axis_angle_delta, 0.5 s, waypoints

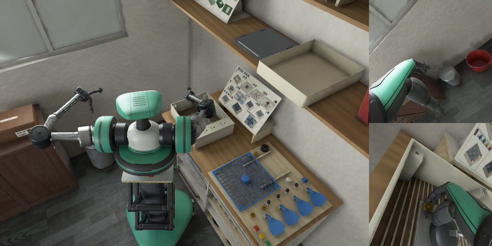R 603 -332 811, 0 1 -100, 20 -98 -1, 17, tips 13 31 124, 24 63 125, 7 63 124, -10 40 61, -21 40 55. L 365 405 1095, 0 0 -100, -91 -42 0, 96, tips 15 12 123, 21 -106 124, 4 -106 125, -13 -107 122, -28 -104 102. Base. Camera -839 -222 2271, 67 1 -74, 1 -100 -1

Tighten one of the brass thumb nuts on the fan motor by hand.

right position: 0.0 -0.1 -0.1; rotation: -0.01 0.04 -1.00 20.4; gripper: 1.7; thumb: 0.0 -0.1 0.0; index: 0.0 0.1 0.0; middle: 0.0 0.1 0.0; ring: 0.0 0.0 0.0; little: 0.0 0.0 -0.1
left position: 0.0 -0.1 0.0
base: 0.0 0.0 0.0
